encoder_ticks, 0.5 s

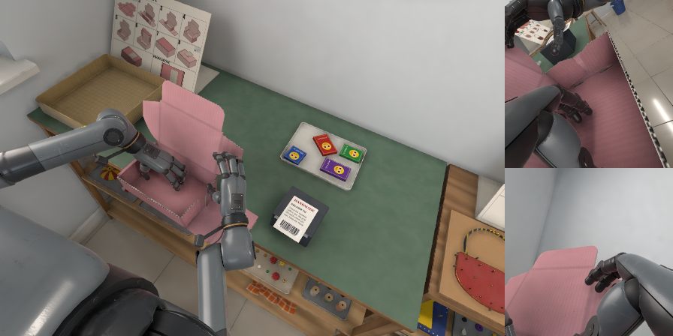R joints -19 20 -32 107 -2 21 37, 476 -46 135, 58 73 -37, 59 -6 81, 76, tips 17 1 123, 28 93 125, 6 93 125, -17 91 121. L joints 9 40 -32 110 65 -66 -46, 451 122 18, 1 -1 -100, -16 99 -1, 84, tips 17 4 123, 28 -96 125, 6 -95 124, -17 -97 121. Torso joints 737. Base. Camera 90 -268 773, 56 18 -81, 39 -92 7
1834,2275,1679,3262,2028,2286,2468,76,17,1,123,28,93,125,6,93,125,-17,91,121,2151,2504,1686,3305,2784,1299,1525,84,17,4,123,28,-96,125,6,-95,124,-17,-97,121,737,0,0,2048

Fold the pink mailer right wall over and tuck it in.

1723,2291,1652,3311,1998,2348,2425,77,17,0,123,28,93,125,6,93,125,-17,95,120,2152,2499,1681,3287,2786,1302,1517,82,17,2,124,28,-95,125,6,-96,125,-17,-97,121,737,0,0,2048
